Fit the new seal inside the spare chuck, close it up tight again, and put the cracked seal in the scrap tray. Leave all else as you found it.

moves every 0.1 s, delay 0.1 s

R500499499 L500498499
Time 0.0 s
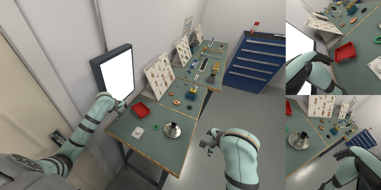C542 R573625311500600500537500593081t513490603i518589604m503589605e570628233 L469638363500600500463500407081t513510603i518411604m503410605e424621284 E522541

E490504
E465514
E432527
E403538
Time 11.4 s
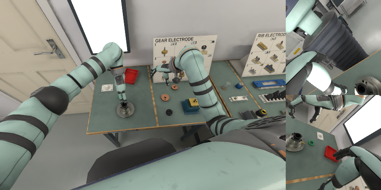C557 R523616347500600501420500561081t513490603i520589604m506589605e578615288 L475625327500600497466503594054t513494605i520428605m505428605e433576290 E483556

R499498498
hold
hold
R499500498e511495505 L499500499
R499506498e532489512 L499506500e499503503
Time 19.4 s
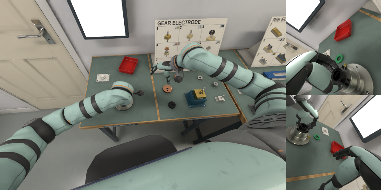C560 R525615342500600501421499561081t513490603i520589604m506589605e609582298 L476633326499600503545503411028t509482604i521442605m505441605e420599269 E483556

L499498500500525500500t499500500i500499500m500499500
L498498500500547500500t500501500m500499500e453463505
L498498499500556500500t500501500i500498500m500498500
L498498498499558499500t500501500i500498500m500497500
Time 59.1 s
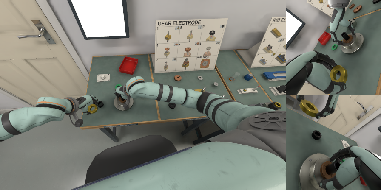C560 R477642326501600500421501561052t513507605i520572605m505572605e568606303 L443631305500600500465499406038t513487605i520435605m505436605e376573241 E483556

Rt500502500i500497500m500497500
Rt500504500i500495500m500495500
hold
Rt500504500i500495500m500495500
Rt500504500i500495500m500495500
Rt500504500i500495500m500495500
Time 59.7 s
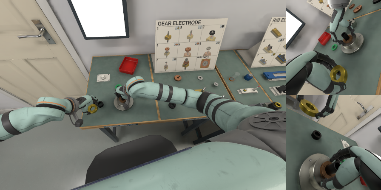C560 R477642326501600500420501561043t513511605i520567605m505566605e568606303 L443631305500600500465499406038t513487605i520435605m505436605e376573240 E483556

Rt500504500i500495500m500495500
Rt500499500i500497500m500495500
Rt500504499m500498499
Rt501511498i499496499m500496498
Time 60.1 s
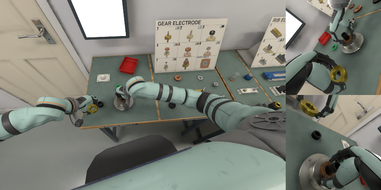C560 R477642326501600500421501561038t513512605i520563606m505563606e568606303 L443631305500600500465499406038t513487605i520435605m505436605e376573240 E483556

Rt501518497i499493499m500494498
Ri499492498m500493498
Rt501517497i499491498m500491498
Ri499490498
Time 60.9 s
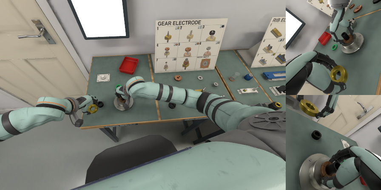C560 R477641326501600500421501561035t513514604i520563605m505562605e568606303 L443631305500600500465499406038t513487605i520435605m505436605e376573240 E483556

R502476499
R502475501500501500500 Lt499483497
R501478513500504500500
R502483527500507500500
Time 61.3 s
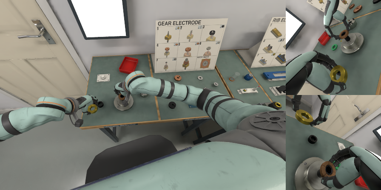C560 R477631327501600500421500562035t513514604i520563605m505562605e567602307 L443631305500600500465499406038t513487605i520436605m505436605e376573240 E483556

R503490540500511500500
R504497548500514500500
R503501551501515500500
R503502552501516500500 Lt502483497
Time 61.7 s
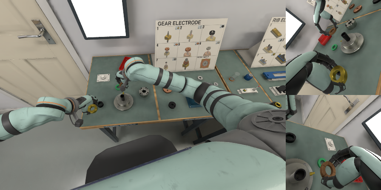C560 R478629346501600499434501575035t513514604i520563605m505562605e563598311 L443631305500600500465499406038t512487605i520436605m505436605e376573240 E483556

R502502551501517501500 L501498499
R502503551501517500500
R502503551501516500500
R503503551502515500500
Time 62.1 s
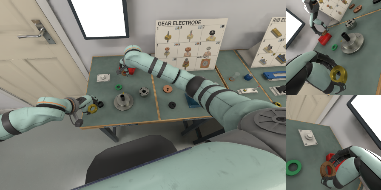C560 R478631369501600498454502589035t513514604i520563605m505562605e553593315 L443631305499600500465499406038t512487605i520436605m505436605e376573240 E483556

R504505550502513500500
R504508545502511500500
R503512529502507500500
R502514513502503500500
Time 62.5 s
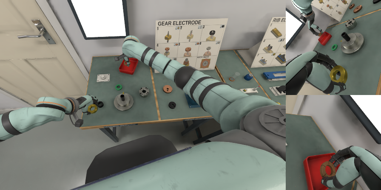C560 R479634389501600499471501596035t513514604i520563605m505562605e541585318 L443631305499600499465499406038t512487605i520436605m505436605e376573240 E483556

R502509504
R502502500
hold
hold
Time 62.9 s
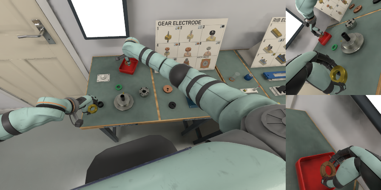C560 R479638392501600500472500596035t513514604i520563605m505562605e539585318 L443631305500600500465499406038t512487605i520436605m505436605e376573240 E483556

R500506500
R499514501
R499518500
R500519499
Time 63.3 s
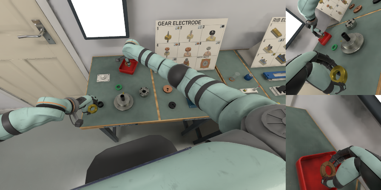C560 R479643392501600500472500596035t513514604i520563605m505562605e535584317 L443631305500600500465499406038t512487605i520436605m505436605e376573240 E483556

R501514499
R501507499
R501502498
hold
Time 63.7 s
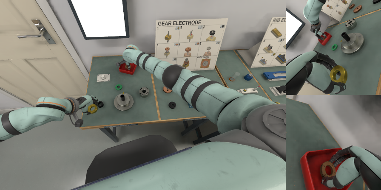C560 R478649393501600500472500596035t513514604i520563605m505562605e531584316 L443631305500600500465499406038t512487605i520436605m505436605e376573240 E483556

hold
Lt502483497
hold
hold
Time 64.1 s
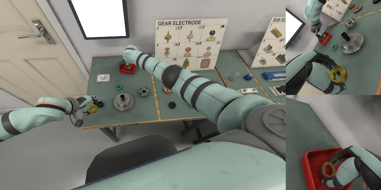C560 R478649393501600500472500596035t513514604i520563605m505562605e531584316 L443631305500600500465499406038t513487605i520436605m505436605e376573240 E483556

hold
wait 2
R502497498t501509499i499495500m500496499
Rt499500500i500499500m500499500
R502498498t500499500i500501500m500501500
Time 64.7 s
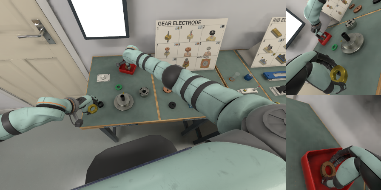C560 R479649392501600500472500596036t513514605i520563606m505562605e532584316 L443631305500600500465499406038t513487605i520436605m505436605e376573240 E483556

Rt500499500i500502500m500502500
Rt500499500i500503500m500503500
Rt500498500i500503500m500503500
Rt500492500i500508500m500509500
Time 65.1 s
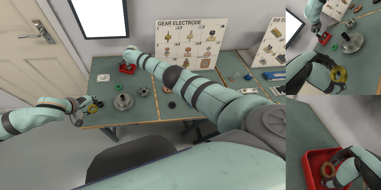C560 R479649392501600500472500596040t513512605i521565606m505565606e532584316 L443631305500600500465499406038t513487605i520436605m505436605e376573240 E483556

Ri500508500m500509500
hold
hold
Ri499501500
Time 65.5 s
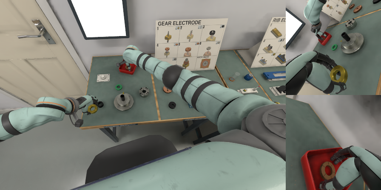C560 R479649392501600500472500596056t512504605i521573606m505574606e532584316 L443631305500600500465499406038t513487605i520436605m505436605e376573240 E483556

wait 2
R501497498
R501494498
R502490499
R501484497500498500500
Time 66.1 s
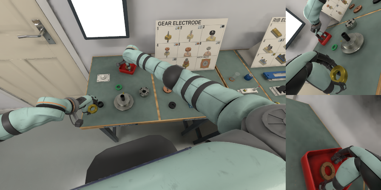C560 R479647392501600500472500596057t513504605i520574606m505574606e534584316 L443631305500600500465499406038t513487605i520436605m505436605e376573240 E483556

R500477492500495501500
R498478481499490501500e527507504
R493483467499484500500
R490490458500479500500
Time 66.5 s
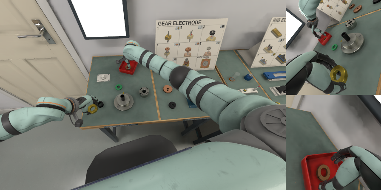C560 R478640389500600500465500594057t513504605i520574606m505574606e542586318 L443631305500600500465499406038t513487605i520436605m505436605e376573240 E483556

R488494456500476500500
R486497455499475500500
R486497455499476500500
R488499455499478500500
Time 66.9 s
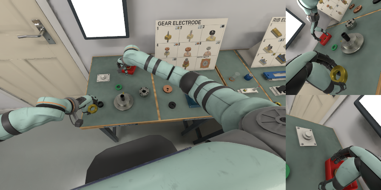C560 R471637368501600501432499573057t513504605i520574606m505574606e553593315 L443631305500600500465499406038t513487605i520436605m505436605e376573240 E483556

R490502456499481500500
R492506465499486500500
R495512480498493500500
R498511492499497501500
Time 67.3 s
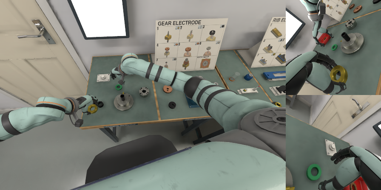C560 R467639352501600501416500555057t513504605i520574606m505574606e555597312 L443631305500600500465499406038t513487605i520436605m505436605e376573240 E483556

hold
R501500499
hold
hold
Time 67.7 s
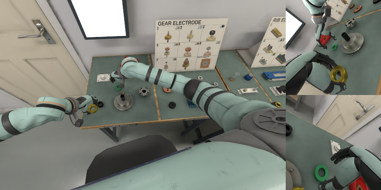C560 R467642351500600501415500553057t513504605i520574606m505574606e556597312 L443631305500600500465499406038t513487605i520436605m505436605e376573240 E483556

hold
hold
R501499500
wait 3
R499504498t500501500i500501500m500499500
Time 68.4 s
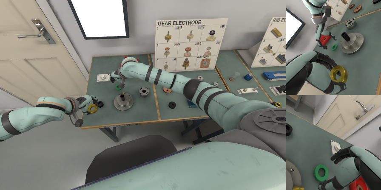C560 R467642351500600500415500553057t513504605i520574606m505574606e555597312 L443631305500600500465499406038t513487605i520436605m505436605e376573240 E483556

R498511498t500506500i500498500m500497500
R498514498t500502500i500499500m500498500
R498514497500500500500t500504500m500498500 Lt500483497i500509499m499509498
R499510498t500499500i500499500m500500499
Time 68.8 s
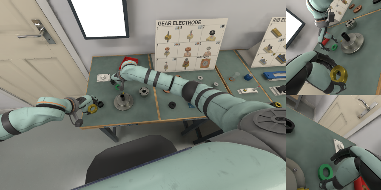C560 R466648350500600500415500553052t513507605i520573606m505572606e553599310 L443631305500600500465499406038t513487605i520436605m505437605e376573240 E483556

R501505499
R501501499m500501500
R501500499
R501499499
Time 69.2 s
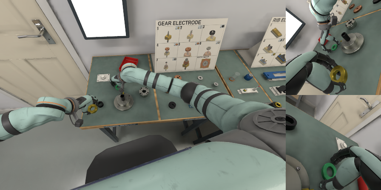C560 R466650350500600500415500553053t513507605i520572606m505572605e553600310 L443631305500600500465499406038t513487605i521436605m504436605e376573240 E483556

hold
Rt500502500i500498500m500497500
Rt500504500i500496500m500495500
Rm500495500
Rt500504500i500496500m500495500
Rt500504500i500496500m500495500
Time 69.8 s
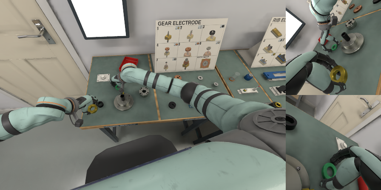C560 R466650350500600500415500553045t513510605i520568606m505567605e553600310 L443631305500600500465499406038t513487605i521436605m504436605e376573240 E483556

Rt500504500i500495500m500495500
Rt500504500i500495500m500495500
Rt500501500i500494500m500499500
Rt500499500i500494500
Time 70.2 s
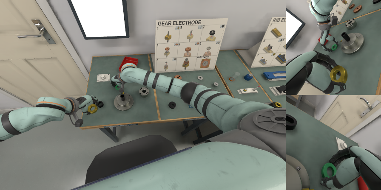C560 R466650350500600500415500553038t513513605i520563606m505564606e553600310 L443631305500600500465499406038t513487605i521436605m504436605e376573240 E483556

Ri500494500
Rt500507499i500498499m500496499
Rt501515498i500496499m500494499
hold
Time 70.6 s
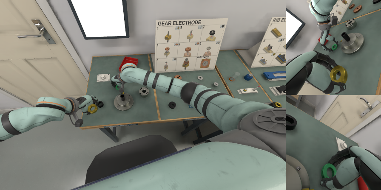C560 R466650350500600500415500553036t513513605i520560605m505563605e553600310 L443631305500600500465499406038t513487605i521436605m504436605e376573240 E483556

Rt501512498m500495499
Rt501513498i499494499m500492498
R501498499i499493499
R501493499
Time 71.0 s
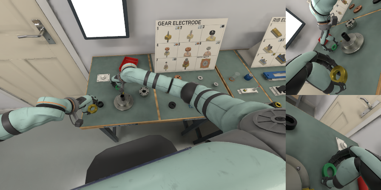C560 R466650350500600500415500553035t513514605i520560606m505563605e553600310 L443631305500600500465499406038t513487605i521436605m504436605e376573240 E483556

R500486499t501514498 Lt501483496i498510498m501509498
R501476499
R502467498i499493498
R504461491t501516497m500491497
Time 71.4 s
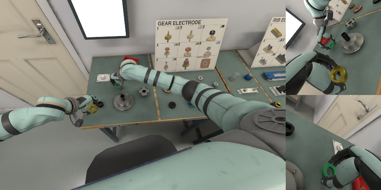C560 R466640350500600501415500553035t513514605i520560606m505563605e555597312 L443631305500600500465499406038t513487604i520436605m505437606e376573240 E483556

R506461482t501517496i499492498
R511472469
R516485459
R517493456
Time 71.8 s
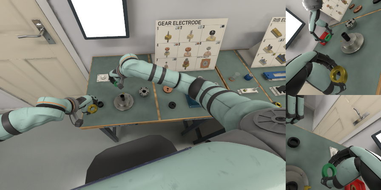C560 R470629338500600501415499553034t513514604i520559605m505562605e562598311 L443631305500600500465499406038t513488604i520436605m505437606e376573240 E483556

R515497460
R511501472
R506505484
R502504492 Lt502482497i499509499
